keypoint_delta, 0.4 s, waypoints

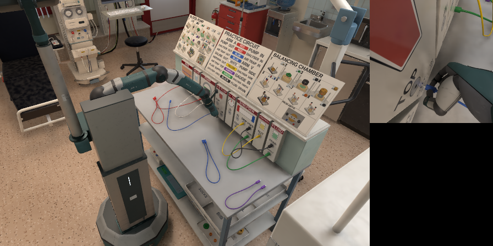R 214 1068 1407, 13 70 70, 42 61 -68, 1, tips 17 34 107, 19 55 108, 6 45 63. Base. Camera 1978, 0 64 77, 100 0 0

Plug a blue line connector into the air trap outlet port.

R507495509503502497500496504t503516490i504481487m500500500 B500500500
